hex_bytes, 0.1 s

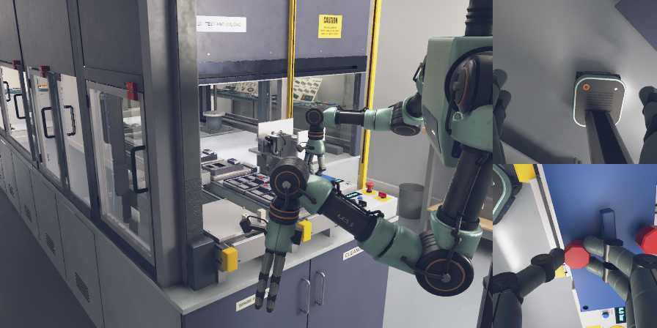R 261 511 1551, 0 100 -1, -49 0 87, 17, tips 0 -17 145, 12 16 146, -12 17 146. L 54 488 771, -13 99 3, 25 0 97, 126, tips 0 75 145, 12 -74 147, -12 -74 147. Base. Camera 798, 0 29 96, 100 0 0

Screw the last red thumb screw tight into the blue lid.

8047FF806800802A7FFB8800800800800800800800800800800800800800800800000800800800800800800800800800800800800
